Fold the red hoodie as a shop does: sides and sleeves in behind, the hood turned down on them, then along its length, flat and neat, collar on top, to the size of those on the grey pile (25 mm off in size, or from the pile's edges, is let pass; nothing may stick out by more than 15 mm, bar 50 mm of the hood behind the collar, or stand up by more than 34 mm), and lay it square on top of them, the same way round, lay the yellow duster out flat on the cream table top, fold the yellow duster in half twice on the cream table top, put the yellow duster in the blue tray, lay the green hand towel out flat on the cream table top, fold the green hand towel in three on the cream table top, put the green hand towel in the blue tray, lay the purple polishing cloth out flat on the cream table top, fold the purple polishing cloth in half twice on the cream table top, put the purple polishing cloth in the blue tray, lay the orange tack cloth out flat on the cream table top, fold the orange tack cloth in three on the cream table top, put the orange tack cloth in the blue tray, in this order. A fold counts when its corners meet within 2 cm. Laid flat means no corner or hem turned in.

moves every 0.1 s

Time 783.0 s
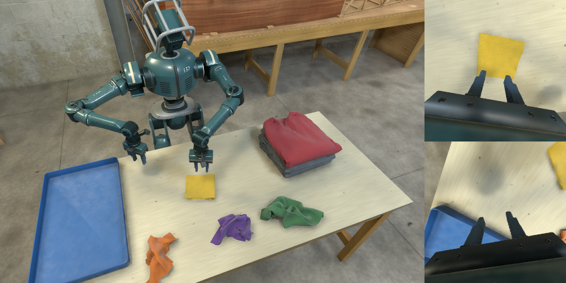C544 R411748466501600500592499461050e341690493 L490751455500600500400500508041e532681516

R537507493500492499500 L529486521500512500500
R536508492500492499500 L528485520501512500500
R535508492500491499500 L529486519501512500500
R535509493500491499500 L529487520501512500500
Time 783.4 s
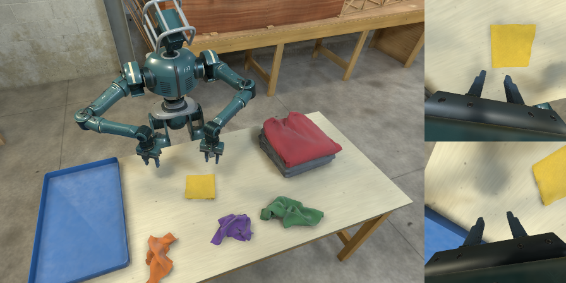C544 R428752463502600501596498473050e354694484 L503745464500600500404500526041e547677524

R535509493499492499500 L527488520501512500500
R534513491499493498500 L527490522501512500500e525490523
R532518490500493498500e529509489 L527493525500511500500
R532519490500494499500 L526493526500511500500
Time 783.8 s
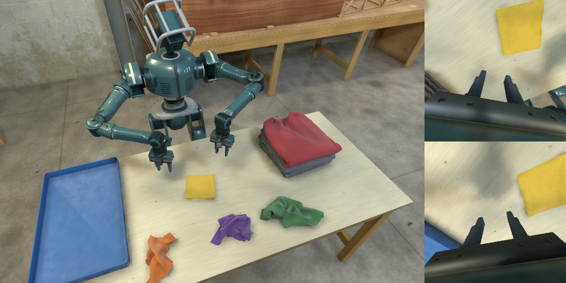C544 R443758459504600501599496485050e368698478 L515740475500600500410500543041e558673535

R533519489499494499500 L526493526501511500500
R532519490499494498500 L526495526501511500500
R533518490499494498500 L526495526501511500500
R532518490499494498500 L527495526501511500500
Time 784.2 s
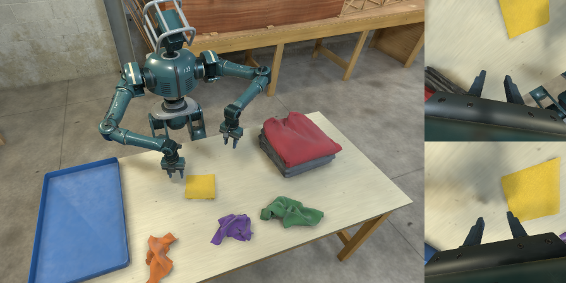C544 R457766455506600501600494494050e383702475 L527738486501600501419500558041e568672548

R531520491499494499500 L525495525500510500500
R525526495499496499500 L515497515500506500500
R517530499 L505499505
R508529499 L500500500
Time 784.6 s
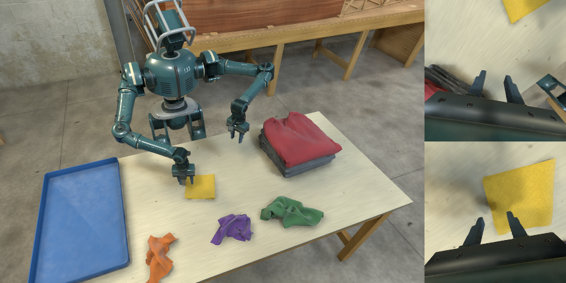C544 R468777453507600500600493500050e395708476 L534736493500600500425500566041e573672557

R503523500
R501512500
hold
hold
